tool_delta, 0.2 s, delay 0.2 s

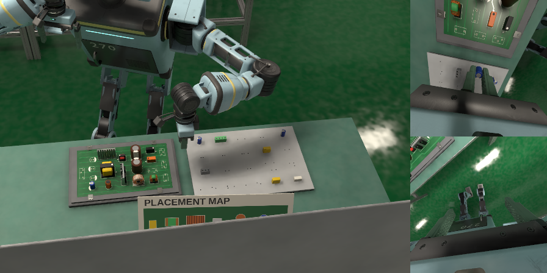R -409 1118 1334, 0 100 0, -98 0 19, 110. L 3 1304 1075, 0 100 0, -16 0 99, 14. Base. Camera 2267, 4 76 65, 100 -6 0

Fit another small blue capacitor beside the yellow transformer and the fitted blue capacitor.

R500500500500500500500 L623483496500500500486 B500500500
